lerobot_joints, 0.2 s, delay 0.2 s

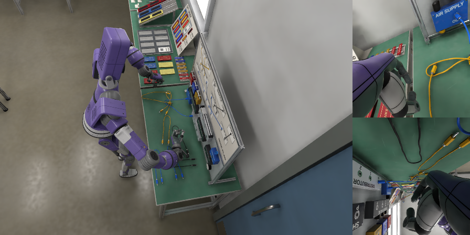R joints 70 54 -108 75 17 56 -107, 456 -150 146, 52 76 39, -32 60 -73, 6, tips 18 32 106, 18 62 107, 6 44 74, -10 41 66. L joints 84 78 -120 122 10 -49 106, 358 321 69, 4 -9 -100, -95 -31 -1, 9, tips 17 -30 106, 18 -65 108, 6 -43 74, -10 -40 66. Torso joints 525. Base. Camera 153 -886 1576, 17 50 -85, 98 -19 8
{"right_j1.pos": 69.6, "right_j2.pos": 53.8, "right_j3.pos": -107.5, "right_j4.pos": 75.4, "right_j5.pos": 17.0, "right_j6.pos": 56.0, "right_j7.pos": -107.2, "right_grip.pos": 7, "right_thumb_x.pos": 17.7, "right_thumb_y.pos": 31.6, "right_thumb_z.pos": 106.2, "right_index_x.pos": 17.9, "right_index_y.pos": 62.2, "right_index_z.pos": 107.3, "right_middle_x.pos": 6.1, "right_middle_y.pos": 43.5, "right_middle_z.pos": 74.3, "right_ring_x.pos": -10.1, "right_ring_y.pos": 40.6, "right_ring_z.pos": 66.0, "left_j1.pos": 84.1, "left_j2.pos": 78.1, "left_j3.pos": -119.8, "left_j4.pos": 122.5, "left_j5.pos": 9.5, "left_j6.pos": -49.2, "left_j7.pos": 106.5, "left_grip.pos": 10, "left_thumb_x.pos": 17.5, "left_thumb_y.pos": -29.7, "left_thumb_z.pos": 106.2, "left_index_x.pos": 18.0, "left_index_y.pos": -64.7, "left_index_z.pos": 108.0, "left_middle_x.pos": 6.2, "left_middle_y.pos": -43.5, "left_middle_z.pos": 74.0, "left_ring_x.pos": -9.9, "left_ring_y.pos": -40.1, "left_ring_z.pos": 66.3, "t1.pos": 525.2, "forward.pos": 0.0, "left.pos": 0.0, "turn_left.pos": 0.0}

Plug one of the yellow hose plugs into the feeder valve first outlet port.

{"right_j1.pos": 69.6, "right_j2.pos": 53.8, "right_j3.pos": -107.5, "right_j4.pos": 75.4, "right_j5.pos": 17.0, "right_j6.pos": 56.1, "right_j7.pos": -107.2, "right_grip.pos": 7, "right_thumb_x.pos": 17.4, "right_thumb_y.pos": 30.9, "right_thumb_z.pos": 106.7, "right_index_x.pos": 18.5, "right_index_y.pos": 62.8, "right_index_z.pos": 107.7, "right_middle_x.pos": 6.1, "right_middle_y.pos": 43.8, "right_middle_z.pos": 74.9, "right_ring_x.pos": -10.1, "right_ring_y.pos": 40.8, "right_ring_z.pos": 66.2, "left_j1.pos": 81.2, "left_j2.pos": 67.6, "left_j3.pos": -115.3, "left_j4.pos": 118.7, "left_j5.pos": 15.2, "left_j6.pos": -63.7, "left_j7.pos": 120.0, "left_grip.pos": 10, "left_thumb_x.pos": 17.5, "left_thumb_y.pos": -29.4, "left_thumb_z.pos": 107.0, "left_index_x.pos": 18.0, "left_index_y.pos": -64.8, "left_index_z.pos": 108.0, "left_middle_x.pos": 6.1, "left_middle_y.pos": -43.6, "left_middle_z.pos": 74.0, "left_ring_x.pos": -9.9, "left_ring_y.pos": -39.9, "left_ring_z.pos": 66.6, "t1.pos": 525.2, "forward.pos": -0.1, "left.pos": 0.1, "turn_left.pos": 0.0}
